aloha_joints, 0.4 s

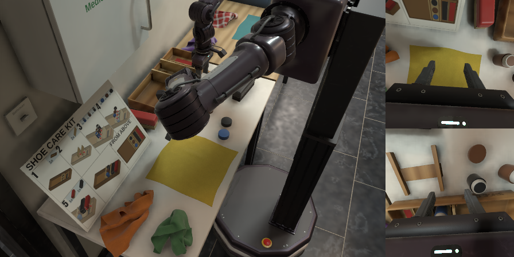R joints 83 24 -114 99 -64 -11 161, 414 -83 871, 1 0 -100, -4 100 0, 60. L joints 76 75 -115 130 -45 -43 -45, 354 263 894, 34 4 -94, 10 -99 0, 59. Torso joints 822. Base. Camera -82 930 1781, 32 -59 -74, -88 -47 0
[1.319, 1.304, -2.011, 2.269, -0.778, -0.749, -0.778, 0.54, 1.449, 0.427, -1.985, 1.721, -1.125, -0.191, 2.812, 0.54, 0.822, 0.000, 0.000, 0.000]

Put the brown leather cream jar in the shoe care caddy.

[1.319, 1.305, -2.012, 2.272, -0.778, -0.752, -0.777, 0.54, 1.449, 0.428, -1.985, 1.724, -1.125, -0.192, 2.813, 0.54, 0.822, -0.007, -0.001, 0.183]
